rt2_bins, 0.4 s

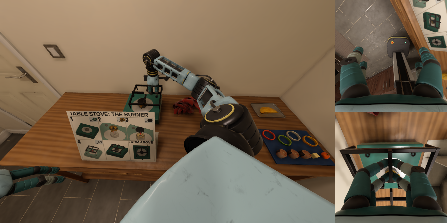R 512 -449 196, 2 3 -100, -57 82 1, 1, tips 19 -10 130, 19 7 130, -19 7 131, -19 -10 131. L 386 142 318, 0 0 -100, 0 -100 0, 112, tips 19 66 131, 19 -66 131, -19 -66 131, -19 66 131. Base. Head -52 50. Camera 103 -63 671, 39 -51 -77, -79 -62 0

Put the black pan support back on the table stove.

0 148 139 111 128 128 128 255 128 128 128 128 128 128 128 128 128 128 128 128 128 128 128 128 128 128 0 128 128 128 128 128 128 128 128 128 128 128 128 128 128 128 128 128
